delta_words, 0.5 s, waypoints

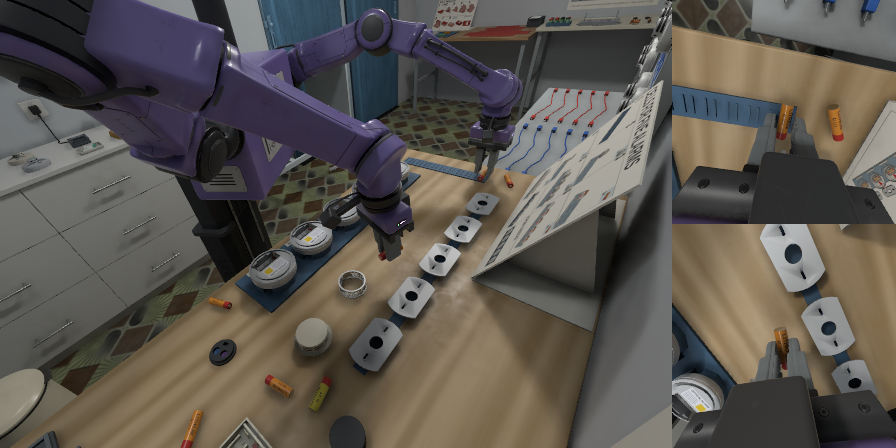R 50 399 409, 10 99 10, 51 3 -86, 13. L 359 453 748, 0 100 0, 76 0 -65, 21. Base. Camera 485, -8 62 78, 99 13 0

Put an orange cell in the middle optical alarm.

R right 0 close 6 L right 1 down 13 B500500500
